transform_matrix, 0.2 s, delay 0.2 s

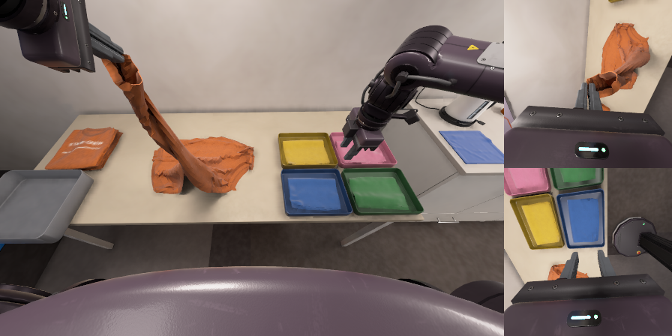R 489 -303 414, 9 0 -100, -100 0 -9, 36. L 471 228 699, 71 0 -70, -70 0 -71, 3. Base. Head 0 55. Camera 127 -14 841, 57 1 -82, 0 -100 -1
right matrix: -0.002 -0.996 0.089 0.489 -1.000 0.002 -0.002 -0.303 0.002 -0.089 -0.996 0.414; gripper: 0.036
left matrix: 0.004 -0.705 0.709 0.471 -1.000 -0.002 0.004 0.228 -0.001 -0.709 -0.705 0.699; gripper: 0.003
base: 0.000 0.000 0.000
head: 0.000 0.961

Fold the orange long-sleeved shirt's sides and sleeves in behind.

right matrix: -0.002 -0.996 0.089 0.488 -1.000 0.002 -0.002 -0.302 0.002 -0.089 -0.996 0.414
left matrix: 0.003 -0.792 0.610 0.446 -1.000 0.000 0.004 0.224 -0.003 -0.610 -0.792 0.658; gripper: 0.006
